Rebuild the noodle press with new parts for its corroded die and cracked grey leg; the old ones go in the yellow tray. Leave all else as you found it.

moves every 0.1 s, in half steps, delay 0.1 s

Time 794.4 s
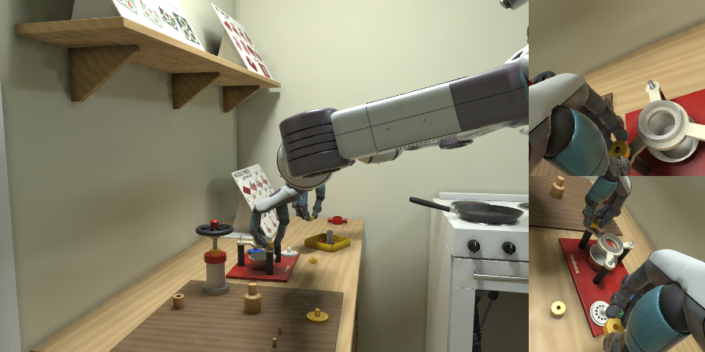C507 R539580621500600500414500449017t522539653i534577655m509576654e671510645 L504587562500600500600500494017t522461653i534422654m509425654e522510447

L502502499502576499500
L502502499502576499500
L500500500501576497500
L500502500503574496500
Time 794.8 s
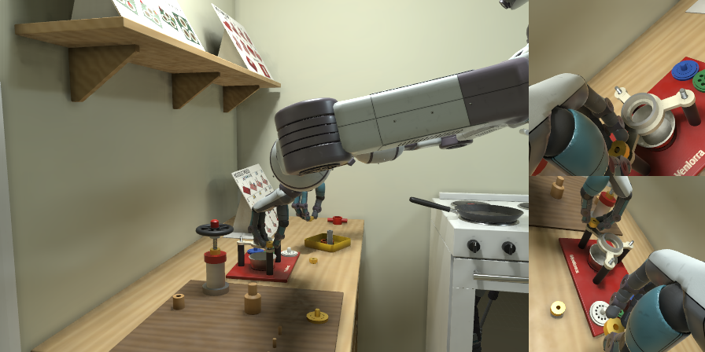C507 R539580621500600500414500449017t522539653i534577655m509576654e671510645 L504587562499600499586500448017t522460653i534422654m509425654e520507436

L502502499504574498500
L502502499504574498500
L502502499501576497500
L502500499500574496500
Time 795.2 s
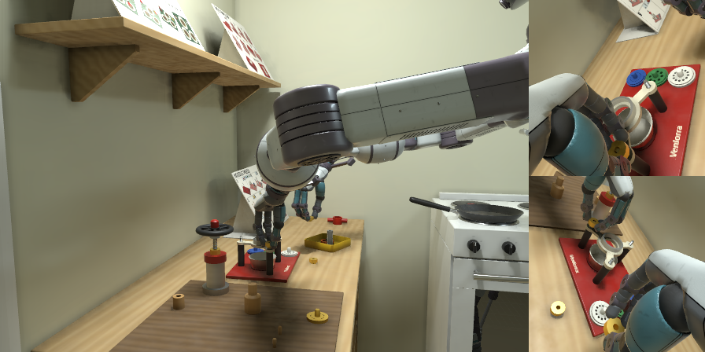C507 R539580621500600500414500449017t522539653i534577655m509576654e671510645 L503587561499600499539500408016t522460653i534422654m509424654e519501427

L501500502503568492500
L503500501502564490500
L503502501500572496500
L500504500502582504500
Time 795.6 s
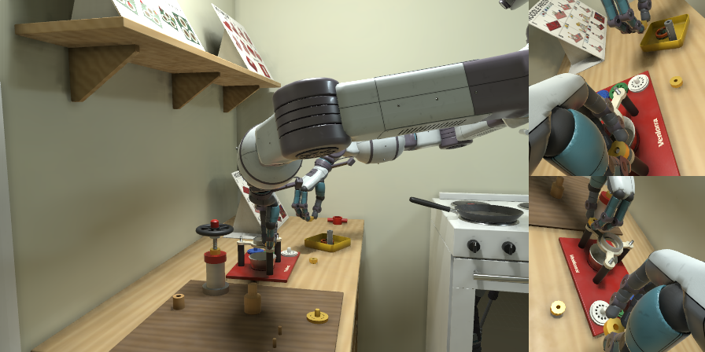C507 R539580621500600500414500449017t522539653i534577655m509576654e671510645 L503587562502600500497500400016t521460653i534423654m509424654e519500428

L500504500502584504500
L500502500500580500500
L500502500499578498500
L500504500497576499500
